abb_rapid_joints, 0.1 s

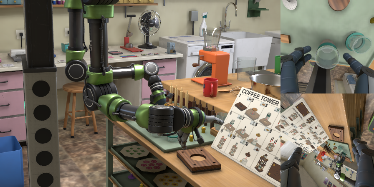R joints 71 -6 104 82 -87 133, 380 -442 226, 57 54 -62, -81 22 -55, 126, tips 0 -75 146, 12 74 147, -12 74 147. L joints -10 -9 103 37 -78 112, 417 98 77, 0 0 -100, 25 -97 0, 82, tips 0 50 145, 12 -49 147, -12 -49 147. Torso joints 710. Base. Camera -198 -1606 725, 28 92 -27, 96 -29 2
T_ROB_R: MoveAbsJ [70.6,-5.8,104.1,82.4,-87.5,132.8], vmax, fine, tool0;
T_ROB_R: g_MoveTo 126.1;
T_ROB_R: Set_thumb [0.0,-74.9,145.6];
T_ROB_R: Set_index [11.5,73.6,146.7];
T_ROB_R: Set_middle [-11.5,73.6,146.7];
T_ROB_L: MoveAbsJ [-9.7,-8.9,102.8,36.8,-77.8,111.7], vmax, fine, tool0;
T_ROB_L: g_MoveTo 81.7;
T_ROB_L: Set_thumb [0.0,50.2,145.2];
T_ROB_L: Set_index [11.5,-48.7,146.7];
T_ROB_L: Set_middle [-11.5,-48.5,146.7];
Set_torso [709.6];
Set_base [0.0,0.0,0.0];

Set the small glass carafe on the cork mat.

T_ROB_L: MoveAbsJ [-9.7,-8.8,102.6,36.7,-77.7,111.7], vmax, fine, tool0;
T_ROB_L: g_MoveTo 79.7;
T_ROB_L: Set_thumb [0.0,47.8,145.2];
T_ROB_L: Set_index [11.5,-46.9,146.7];
T_ROB_L: Set_middle [-11.5,-46.7,146.7];
